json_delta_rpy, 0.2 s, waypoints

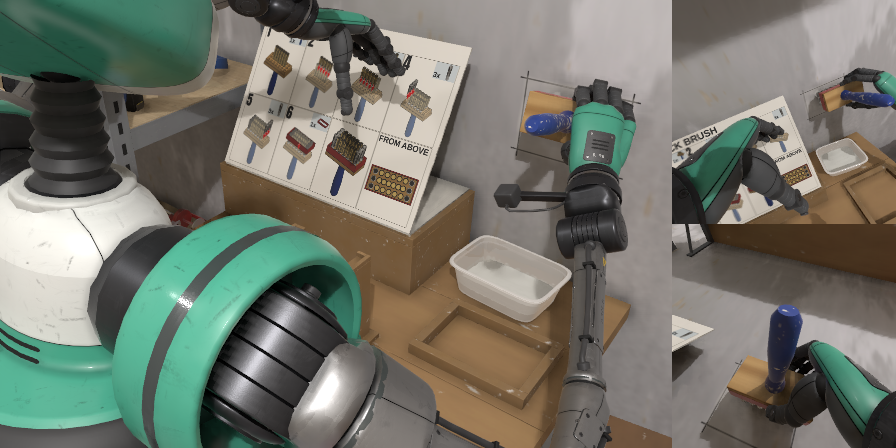R 684 -203 314, 85 46 -26, 29 1 96, 54, tips 15 9 125, 20 78 125, 4 78 125, -12 78 122, -28 79 110. L 529 35 357, 18 -35 -92, -98 1 -20, 96, tips 15 12 123, 21 -104 125, 4 -106 126, -12 -107 122, -28 -105 102. Base. Camera -203 -494 692, 66 54 -53, 63 -78 -1

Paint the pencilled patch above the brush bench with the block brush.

{"right": {"position": {"x": -0.2, "y": 0.8, "z": -12.4}, "rotation": {"roll": 0.1, "pitch": 0.1, "yaw": 0.1}, "grip": 0.41, "thumb": {"thumb_x": -0.1, "thumb_y": 29.9, "thumb_z": -4.9}, "index": {"index_x": -0.3, "index_y": -14.5, "index_z": -2.1}, "middle": {"middle_x": 0.3, "middle_y": -6.1, "middle_z": -1.7}, "ring": {"ring_x": 0.2, "ring_y": -3.5, "ring_z": -0.3}, "little": {"little_x": 0.0, "little_y": -0.2, "little_z": 0.0}}, "left": {"position": {"x": 0.5, "y": -0.1, "z": -0.2}, "thumb": {"thumb_x": 0.1, "thumb_y": -0.2, "thumb_z": -0.5}, "index": {"index_x": 0.3, "index_y": -1.6, "index_z": -0.6}, "middle": {"middle_x": 0.0, "middle_y": 0.3, "middle_z": -0.1}, "ring": {"ring_x": -0.1, "ring_y": 0.3, "ring_z": 0.1}, "little": {"little_x": -0.3, "little_y": 0.3, "little_z": 0.1}}, "base": {"forward": -0.1, "left": 0.0, "turn_left": 0.0}}
